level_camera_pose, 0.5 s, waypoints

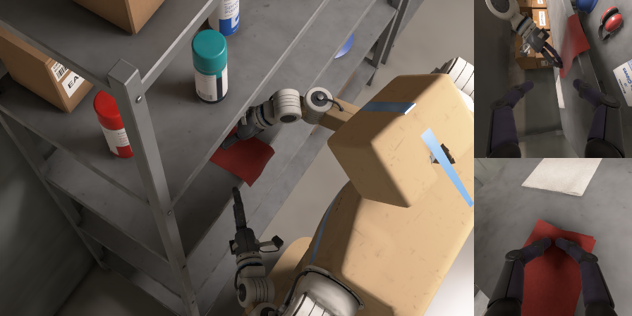R -56 1612 772, -75 66 -3, 14 21 97, 7, tips 0 -11 146, 0 12 147. L 0 1555 574, -19 14 97, 2 99 -14, 65, tips 0 42 146, 0 -41 147. Camera 2578, 0 91 40, 100 0 0
R486903443425566497514521597007t500500500i500500500 L500889394481514597502599486065t500500500i500500500

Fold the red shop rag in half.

R492896444421561501506506600073t500470500i500533499 L500889393481515597503599486066
